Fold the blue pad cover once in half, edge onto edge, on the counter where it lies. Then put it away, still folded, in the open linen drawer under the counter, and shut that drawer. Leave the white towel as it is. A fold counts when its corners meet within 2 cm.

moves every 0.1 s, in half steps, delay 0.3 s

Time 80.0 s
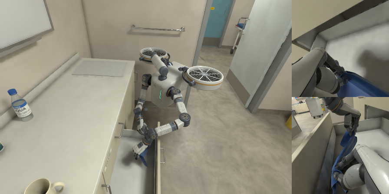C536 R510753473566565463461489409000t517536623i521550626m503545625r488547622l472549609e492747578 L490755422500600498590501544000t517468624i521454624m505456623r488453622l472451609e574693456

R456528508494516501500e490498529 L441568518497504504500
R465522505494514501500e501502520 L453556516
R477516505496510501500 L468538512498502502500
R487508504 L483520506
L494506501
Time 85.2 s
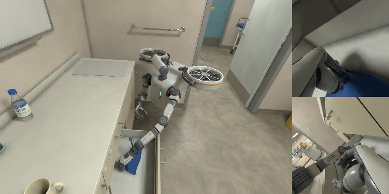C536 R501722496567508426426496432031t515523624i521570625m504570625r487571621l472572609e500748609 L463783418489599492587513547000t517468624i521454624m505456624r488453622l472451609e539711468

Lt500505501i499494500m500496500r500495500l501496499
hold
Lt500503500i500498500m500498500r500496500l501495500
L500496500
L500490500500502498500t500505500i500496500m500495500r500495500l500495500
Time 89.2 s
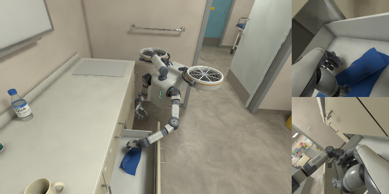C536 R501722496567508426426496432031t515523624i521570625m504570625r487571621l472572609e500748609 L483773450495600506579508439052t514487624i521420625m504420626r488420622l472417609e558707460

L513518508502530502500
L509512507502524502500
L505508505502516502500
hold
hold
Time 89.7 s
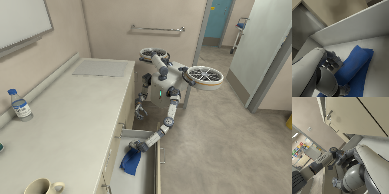C536 R501722496567508426426496432031t515523624i521570625m504570625r487571621l472572609e500748609 L487778452493599510556512418052t514487624i521420625m504420626r488420622l472417609e549710463

hold
L500504500t501495500i500502500m500502500r500501500l500501500
L502506498t501490499i500505499m500503499r500503500l500503500
L503510496500502500500t501494500i500503500
L501512496t501485498i500508499m500505499
L500510498502502500500t500504501i500499501m500501501
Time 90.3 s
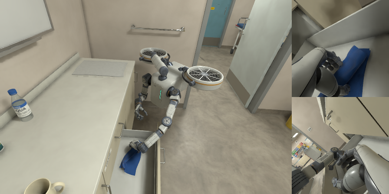C536 R501722496567508426426496432031t515523624i521570625m504570625r487571621l472572609e500748609 L488779453493599512550514415051t515486624i521421625m504420626r488420622l472418609e545710465

L502508498
Lt499509501
Lm500499500
hold
hold
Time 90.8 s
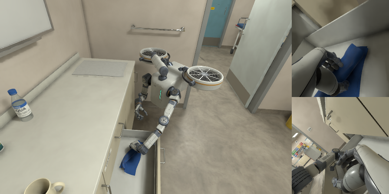C536 R501722496567508426426496432031t515523624i521570625m504570625r487571621l472572609e500748609 L489781453493599513549515414037t516477624i521425625m504424625r488422622l472420609e539711468

hold
L500504500500496500500
L500506502500494500500
L502508502500494500500
L502508502500494502500
hold
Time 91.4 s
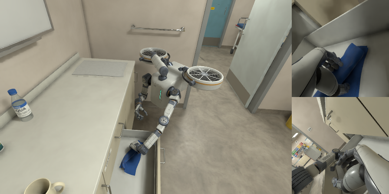C536 R501722496567508426426496432031t515523624i521570625m504570625r487571621l472572609e500748609 L489782452493599513550514415045t515483625i521423626m504423626r488422622l472420609e540711468

L500502500502498500500
hold
hold
L500504502496498497500
L498506502495496495500t501503500i500497500m500498500r500498500l500498500
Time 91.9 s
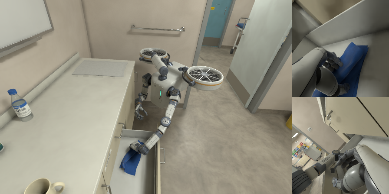C536 R501722496567508426426496432031t515523624i521570625m504570625r487571621l472572609e500748609 L489783453492599513553515417045t515483625i521423626m504423626r488422622l472420609e544712467

L498506502494494497500
L495504503496492497500t500506500i500496500m500496500r500495500l500496500
L497504504498490498500t500506500m500496500
L495504505500488498500t500508500i500496500m500494500r500495500l500495500
L495504503500490500500t500508500m500495500
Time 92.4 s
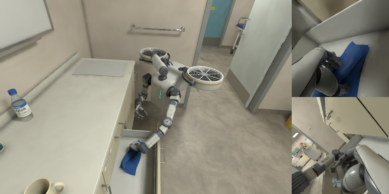C536 R501722496567508426426496432031t515523624i521570625m504570625r487571621l472572609e500748609 L488784453494599509556511418048t516484624i521421626m504421626r488421622l472419609e547712465

L495504503500490500500t500509500i500495500m500495500r500496500l500496500
L495504503498490498500t500508500
L495504503498492498500t500509499i500495500m500496500r500496500l500497499
L497506504498492498500t501507499
L496506501496490497500t501508499i500495500m500496500r500495500l500496498
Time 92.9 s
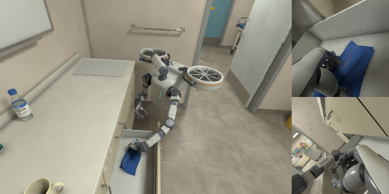C536 R501722496567508426427496432031t515523624i521570625m504570625r487571621l472572609e500748609 L486784454494600507564509424064t515493624i521415626m504414625r487414622l472411609e551713464

L495504503496492497500
L495504503498492498500t501507500i500496500m500496500r500495500l500493497e503494496
L494504503498492498500t501504500
L494504501498492498500t501505500i500496500m500495500r500495500l499493497
L496502501500494498500t501503500r500497500
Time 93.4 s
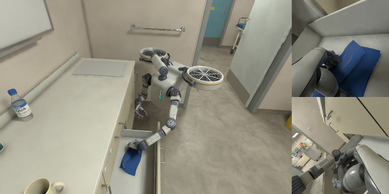C536 R501722496567508426426496432031t515523624i521570625m504570625r487571621l472572609e500748609 L485784455497600503570505429079t515503623i521408626m504409626r487408622l473410609e554713463

L496502501500494500500t501504500i500495500m500495500r500496500l499493497
L494502501500492500500t500502500r500497500
L494502501500492500500t500503500i500496500m500496500r500495500l499493497
L494502501500494500500
L494502501500494500500t500503499i500496499m500495500r500496500l500495497
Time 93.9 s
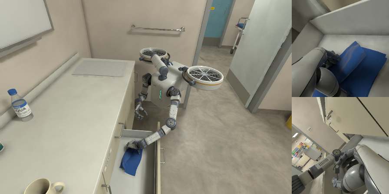C536 R501722496567508426427496432031t515523624i521570625m504570625r487571621l472572609e500748609 L483785455498600502575503434093t515510624i521402626m504402626r487402622l473405607e554712463

L494502503500494500500
L494502503500494500500t501500500l500498499
hold
Lt500497501m501499500
L500500500t500497501
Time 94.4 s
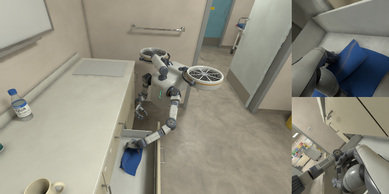C536 R501722496567508426426496432031t515523624i521570625m504570625r487571621l472572609e500748609 L482785455499600501579502439096t515514622i521396625m503396626r487396622l473400605e554712463

Lt500496501m501499499
hold
L498500502498498498500t500496500m500501500
L495498503497498495500
L492498503495494493500t500496500
L485498506495490493500t500500501
L479498507499488496500t500502501m499500500
